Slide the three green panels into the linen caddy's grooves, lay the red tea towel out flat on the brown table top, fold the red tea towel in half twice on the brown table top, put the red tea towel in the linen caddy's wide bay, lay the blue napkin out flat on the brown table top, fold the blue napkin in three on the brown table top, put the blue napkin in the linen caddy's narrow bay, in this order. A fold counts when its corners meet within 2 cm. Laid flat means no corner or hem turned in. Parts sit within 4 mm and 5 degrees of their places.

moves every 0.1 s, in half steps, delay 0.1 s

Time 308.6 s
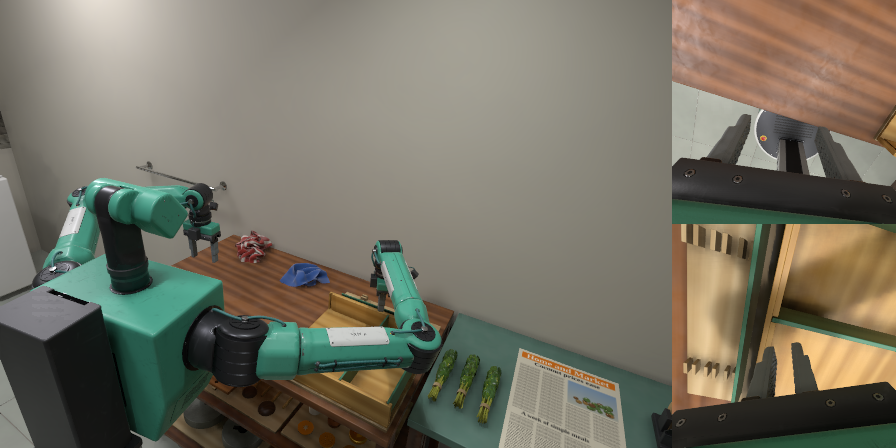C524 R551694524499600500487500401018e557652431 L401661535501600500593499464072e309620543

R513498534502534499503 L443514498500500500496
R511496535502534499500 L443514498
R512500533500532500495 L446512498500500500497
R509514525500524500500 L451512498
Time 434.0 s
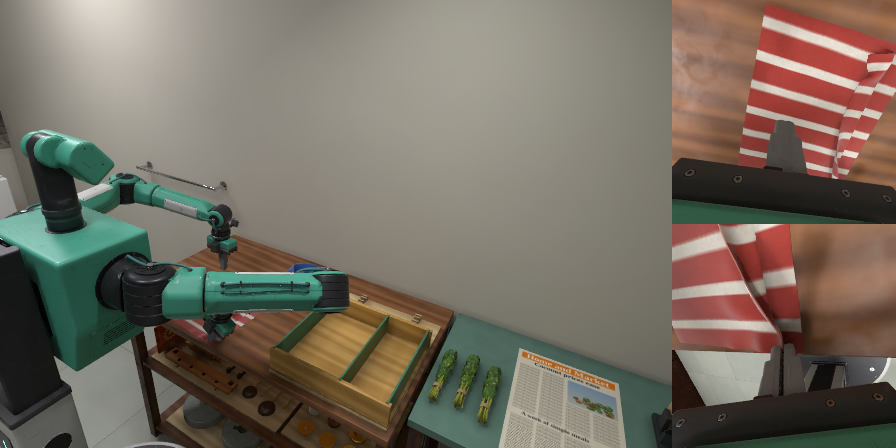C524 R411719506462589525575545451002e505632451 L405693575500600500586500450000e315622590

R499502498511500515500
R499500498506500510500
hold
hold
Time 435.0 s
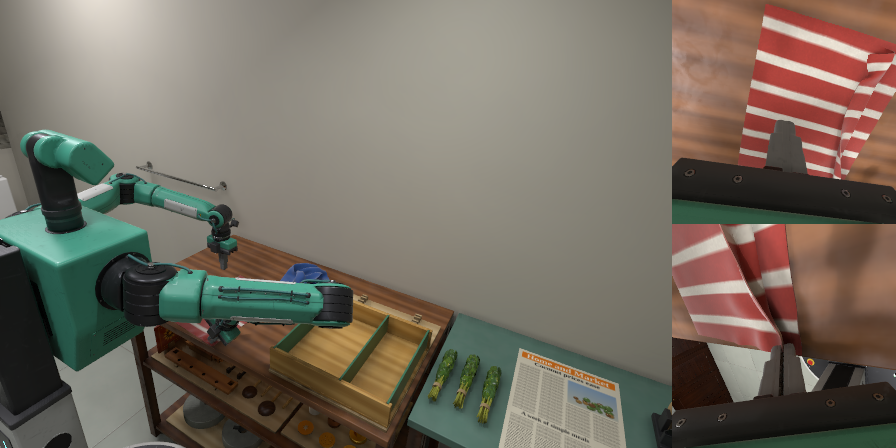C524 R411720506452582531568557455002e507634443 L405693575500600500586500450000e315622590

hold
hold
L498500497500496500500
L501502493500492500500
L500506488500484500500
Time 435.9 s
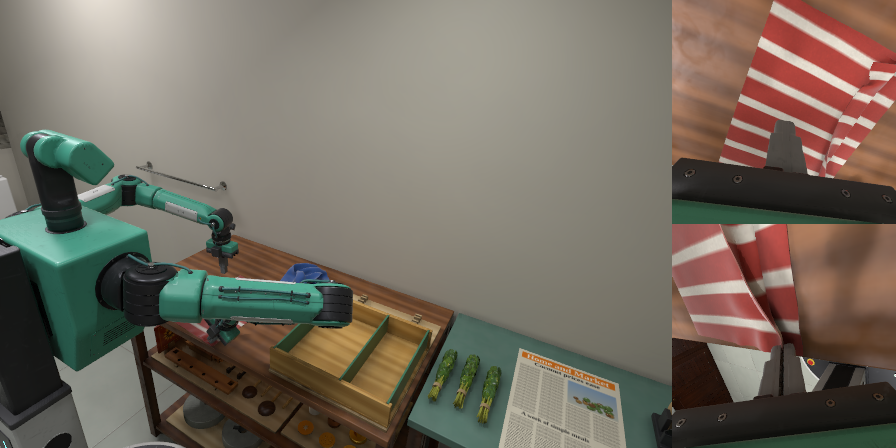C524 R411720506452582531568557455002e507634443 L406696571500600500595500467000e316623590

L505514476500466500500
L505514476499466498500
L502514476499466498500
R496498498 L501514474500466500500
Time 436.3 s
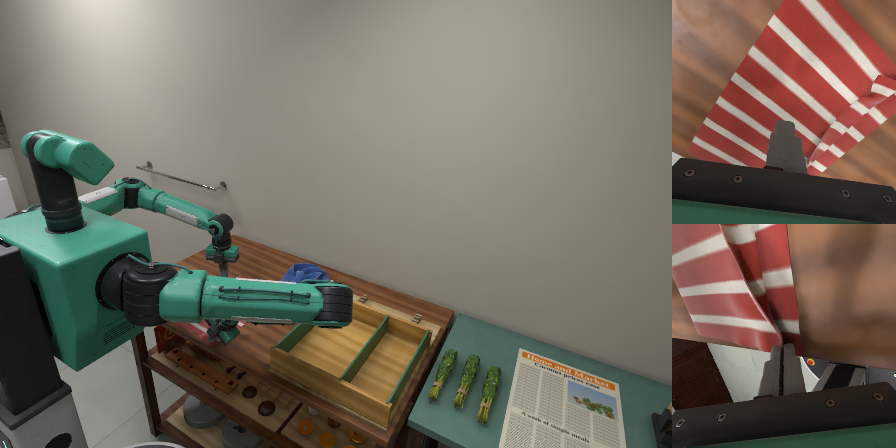C524 R411720506452582531568557455002e507634443 L408700566500600500600500492000e319626589

L504514475500466500500
L504514475500466500500
L502514476500466500500
L502514476500466500500
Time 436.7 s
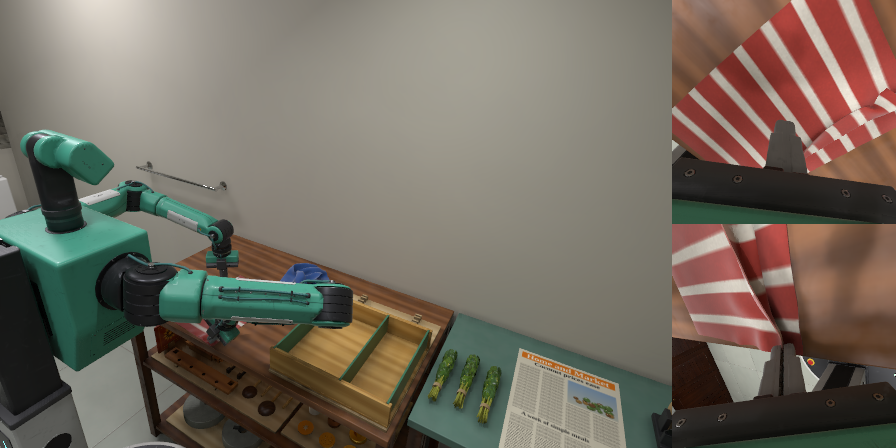C524 R411720506452582531568557455002e507635443 L409703561500600500598500518000e322628589

L503512477502466499500
L505512476502466499500
L504514475500466500500
L504516475500466500500
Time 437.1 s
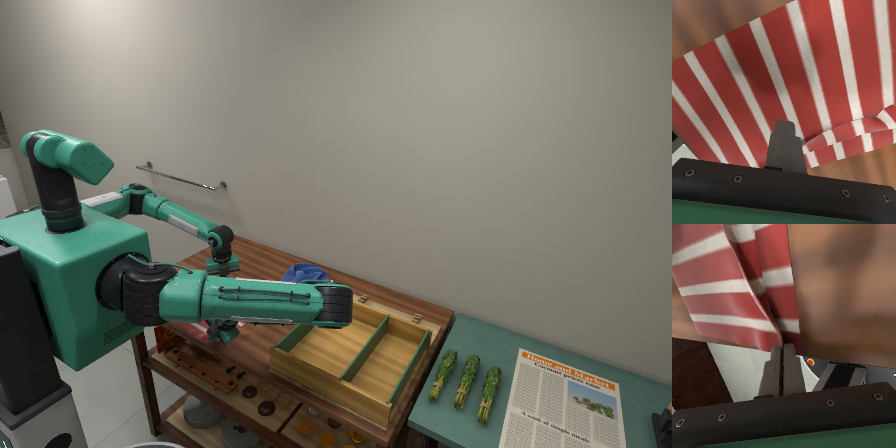C524 R411720506452582531568557455002e507635443 L410706556500600500591500542000e324631588

L503514477499466498500e513510495
L503512477499466498500
L502512476500466500500
L502514476500466500500
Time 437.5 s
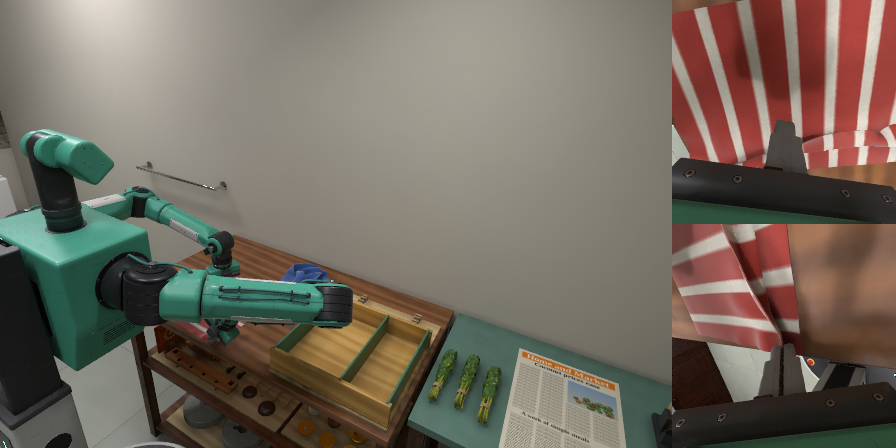C524 R411720506452582531568557455002e507634443 L411709551500600500577500564000e327633587

L503516477500466500500
L506522478500472500500
L507528480500478500500
L509536483
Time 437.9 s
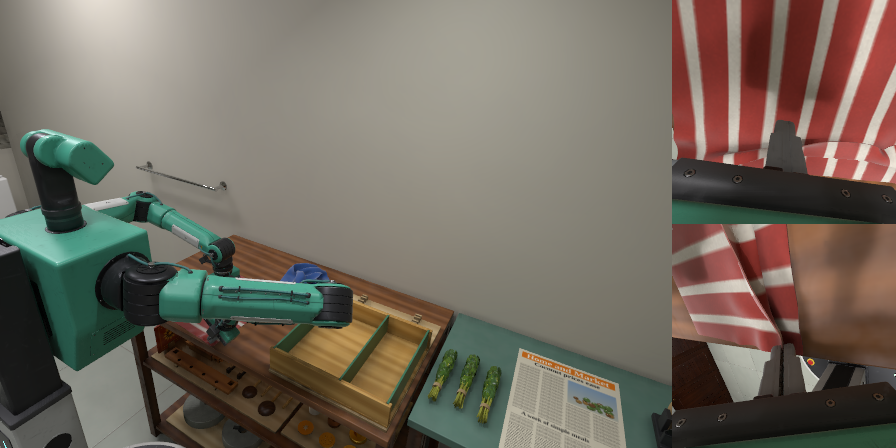C524 R411720506452582531568557455002e507634443 L413714547500600500561500579000e330637585

L510540490501496497500
L508532493
L504520495500500500500
L502506496
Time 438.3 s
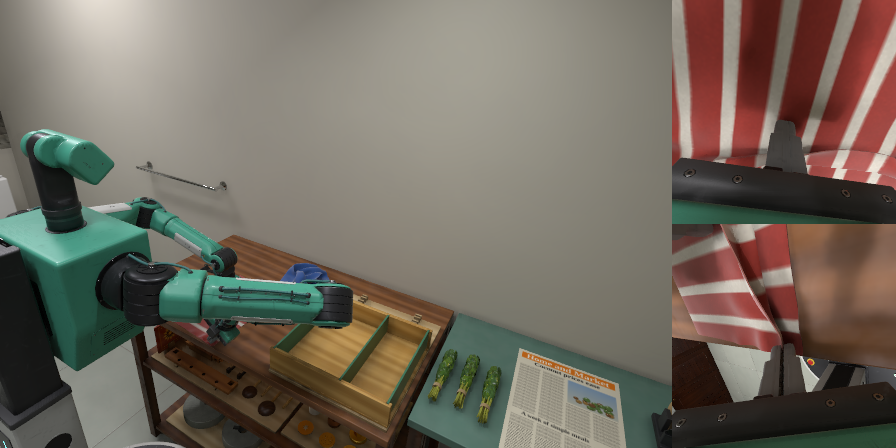C524 R411720506452582531568557455002e507634443 L415721545500600500558500582000e333642583

L504500495
L508498493
L513500490
L518500487
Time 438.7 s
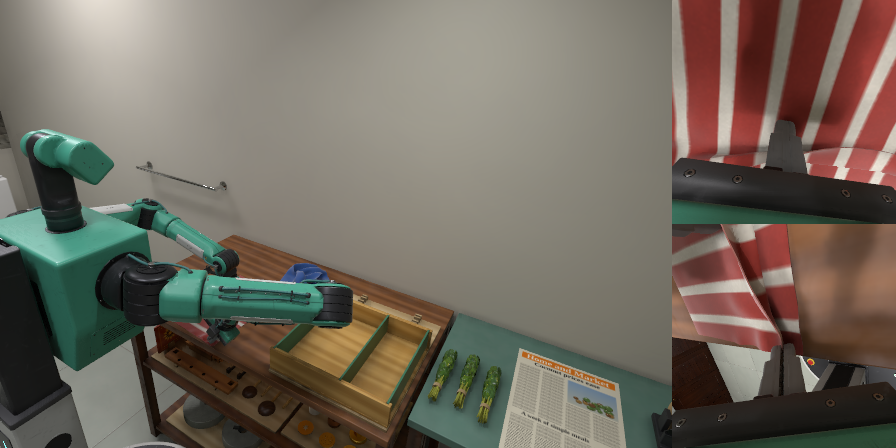C524 R411720506452582531568557455002e507634443 L417722544500600500558500582000e335643582

L520498486
L522498485
L523498487
L525498491
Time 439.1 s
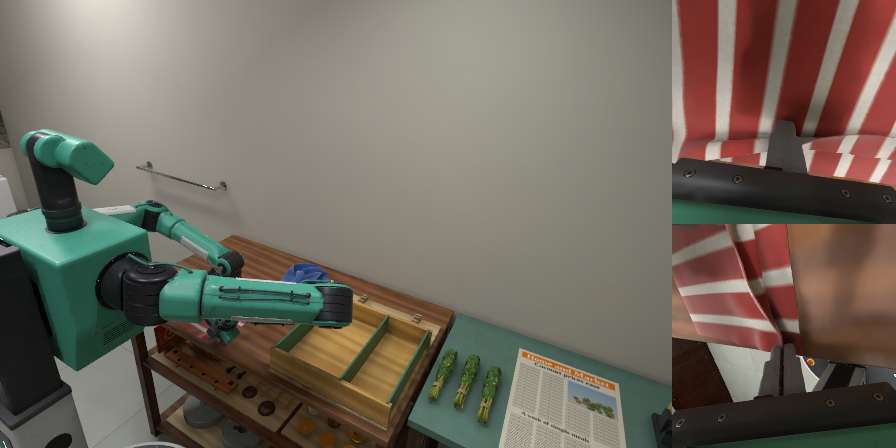C524 R411720506452582531568557455002e507634443 L422722541500600500558500582000e340644580

L524498493
L523498501
L523498508
L521498516
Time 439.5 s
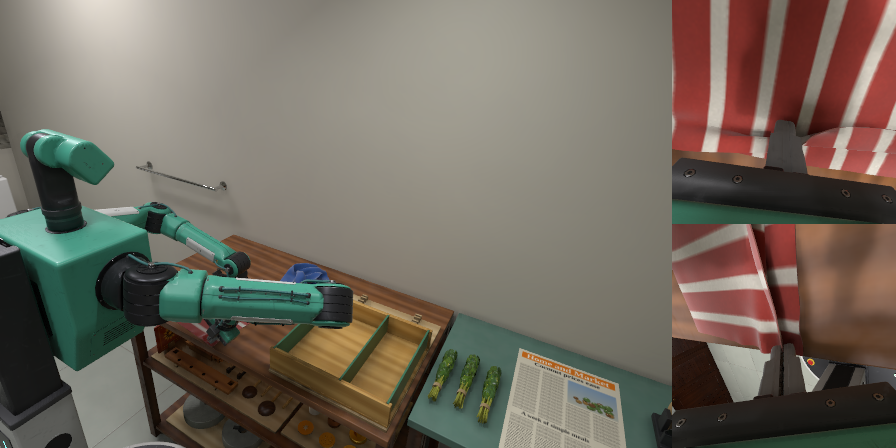C524 R411720506452582531568557455002e507634443 L428722540500600500558500582000e345644578

L516498521
L515498522
L514498520
L515498522
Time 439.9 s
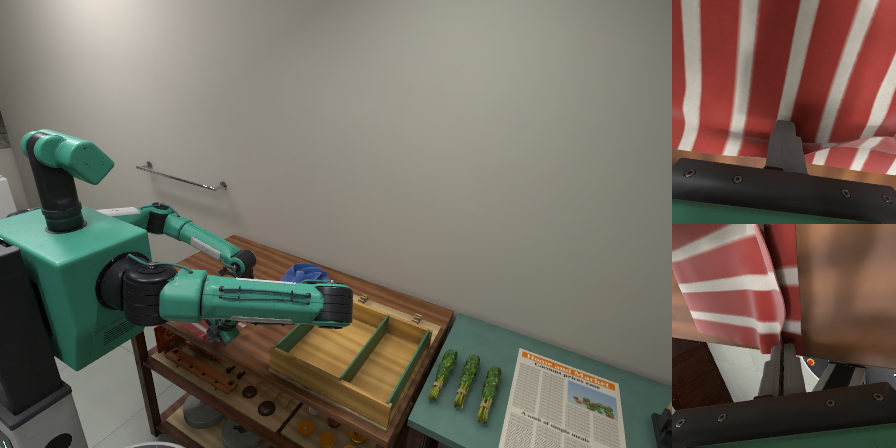C524 R411720506452582531568557455002e507634443 L432722545500600500558500582000e347644577

L515498522
L515498522
L515498522
L514498520
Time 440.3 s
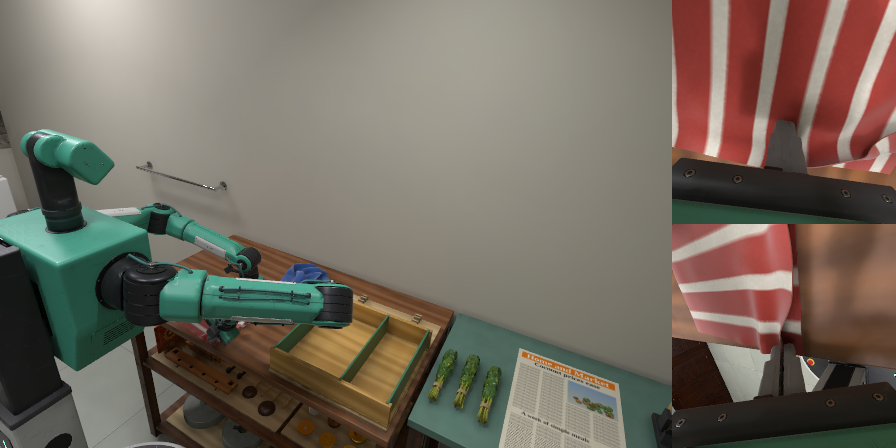C524 R411720506452582531568557455002e507634443 L435722550500600500558500582000e349644576

L512498516
L506498510
L503498505
hold
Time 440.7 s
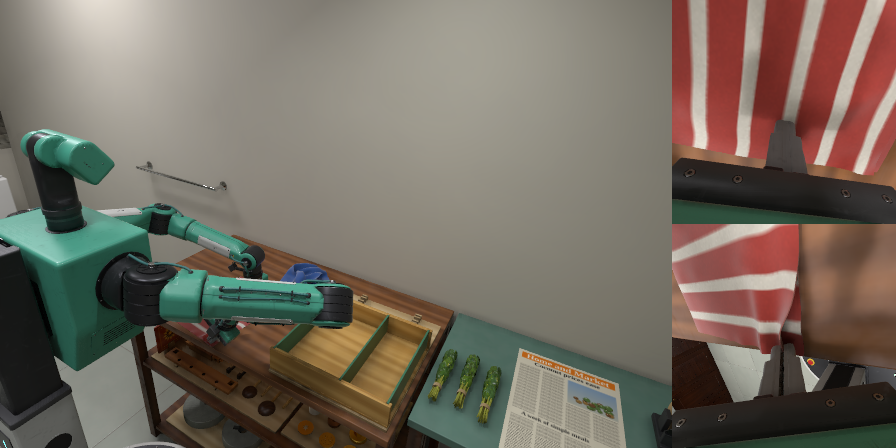C524 R411720506452582531568557455002e507634443 L438722553500600500558500582000e350644575

L498498501
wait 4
L494498501
hold
hold
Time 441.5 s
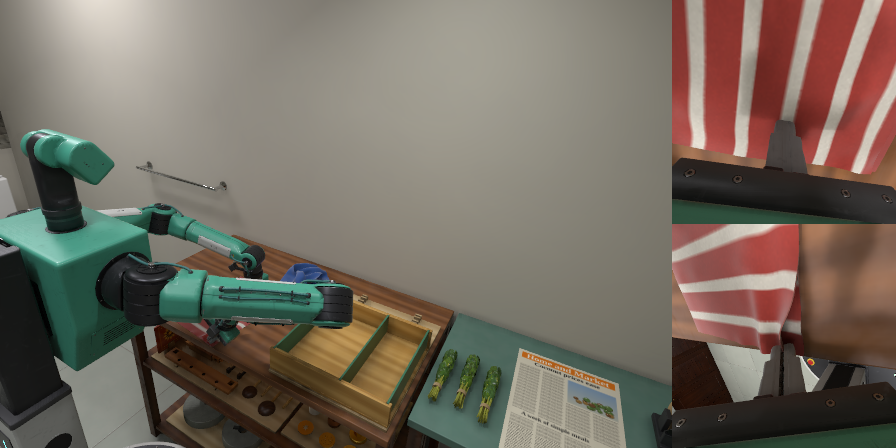C524 R411720506452582531568557455002e507634443 L438722553500600500558500582000e350644575

hold
R501498497 L497492499
R504500495 L497486499
R505500493 L497474499
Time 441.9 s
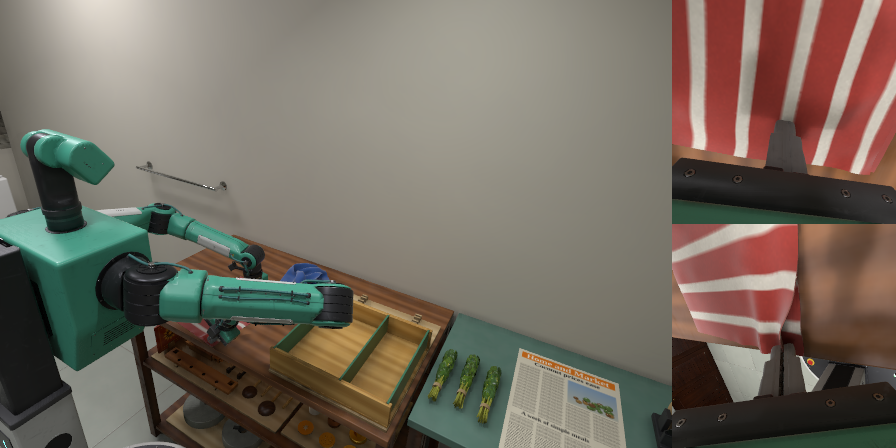C524 R411720506452582531568557455002e507634442 L437721554500600500558500582000e350644575

R505500493 L496464498
L487456501
R499500498500500500514 L474456503
R497496499 L462468506
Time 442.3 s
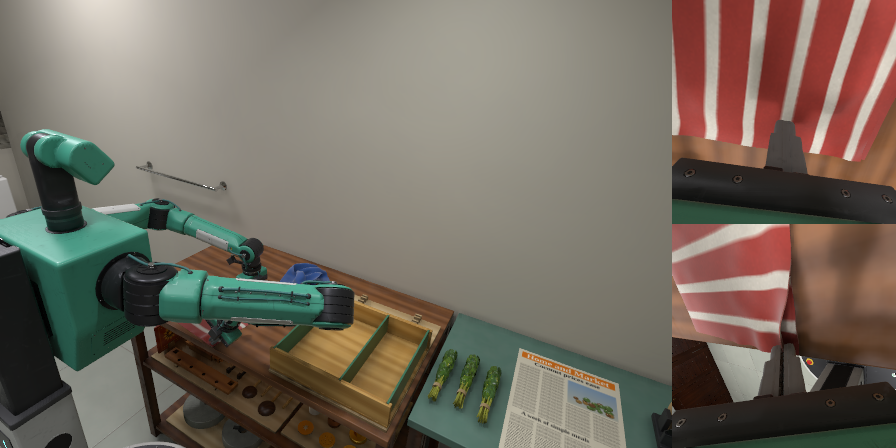C524 R412720505452582531568558455002e507634441 L436714554500600500558500582000e348640577

R497494499 L451482507500498500514
L448488509500498500506
L447488507
R501496497 L448488506
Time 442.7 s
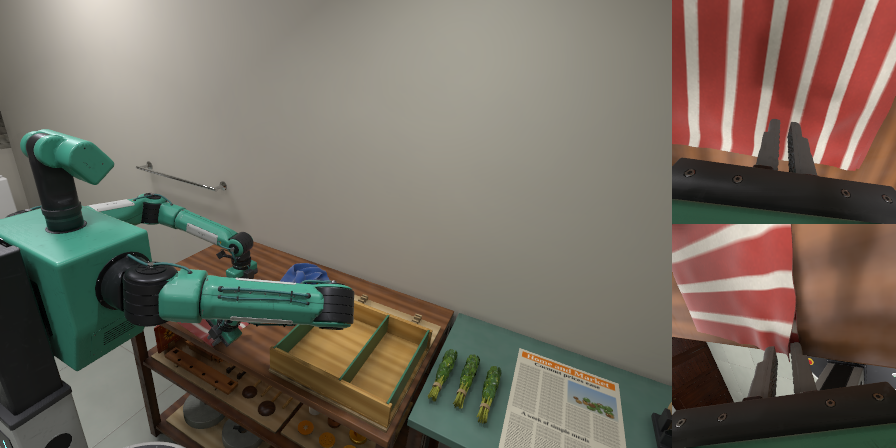C524 R412720505452582531568558455016e507633440 L426710555501600500557500582002e340637582

R506494494 L447488507500498500505
R512492489e503496473 L447488507
R520488486 L447488507
R523484487498506497500e503492464 L447488507
